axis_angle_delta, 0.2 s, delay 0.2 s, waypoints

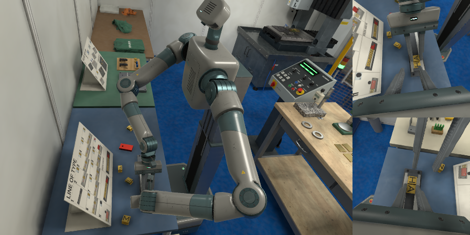R 362 346 885, 2 46 -89, 100 -5 0, 29. L 393 410 940, -3 -50 -87, -100 5 0, 46. Camera 512 930 1910, -27 -72 -64, -96 24 14

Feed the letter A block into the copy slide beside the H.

right position: -0.1 0.5 0.0; rotation: 0.92 -0.29 -0.27 0.4; gripper: 1.8
left position: 0.0 0.0 0.0; rotation: 1.00 -0.08 0.05 0.6
